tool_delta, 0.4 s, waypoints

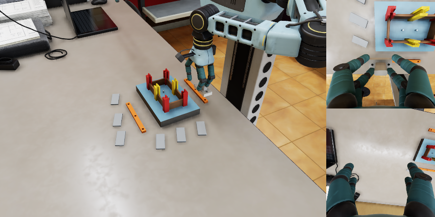R -211 367 1138, 0 100 0, 58 0 -82, 112, tips 19 -66 131, 19 66 131, -19 66 131, -19 -66 131. L 112 538 755, -1 100 0, -43 -1 90, 47, tips 19 32 131, 19 -31 131, -19 -21 134, -19 22 135. Camera 680, -1 66 75, 100 2 0

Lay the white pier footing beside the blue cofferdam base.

R500500500500500500500t500500500r500500500 L468469578500499500501t500501499i500499500m500514496r500486497
